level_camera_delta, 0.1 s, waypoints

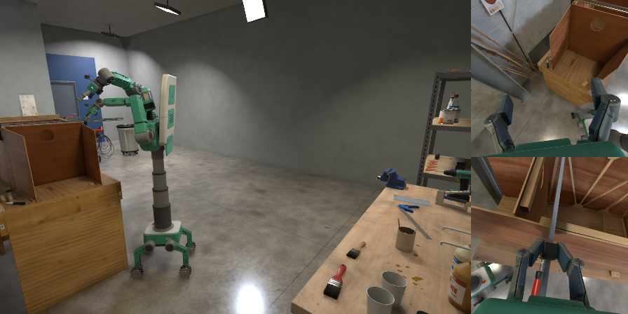R -1419 234 2432, -46 71 -53, -75 0 66, 22. L -976 30 1699, -75 66 3, -5 -9 99, 116. Base. Camera 756, 0 24 97, 100 0 0

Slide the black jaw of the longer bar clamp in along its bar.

R495503492500500501478 L499500499500500500500
